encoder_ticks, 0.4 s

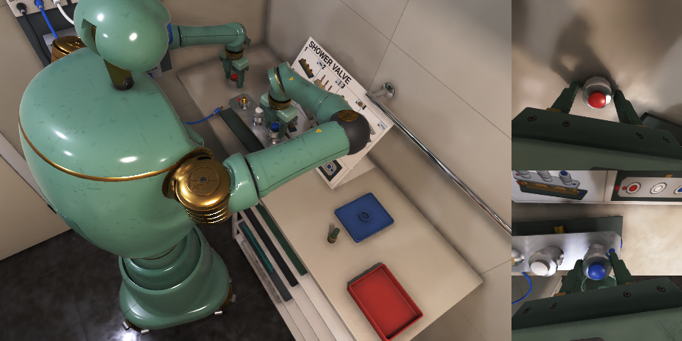R joints 104 23 -110 100 -112 86 -129, 462 -80 927, 0 0 -100, 0 -100 0, 47. L joints 70 27 -69 55 96 -99 56, 599 264 817, 0 0 -100, 0 -100 0, 64. Torso joints 319. Base. Camera -110 -510 1762, 42 36 -84, 71 -70 6
3234,2310,800,3189,774,3024,581,47,2850,2359,1263,2679,3143,918,2682,64,319,0,0,2048

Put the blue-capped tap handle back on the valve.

3225,2307,797,3184,769,3017,583,37,2850,2359,1263,2679,3143,919,2681,64,319,0,0,2048
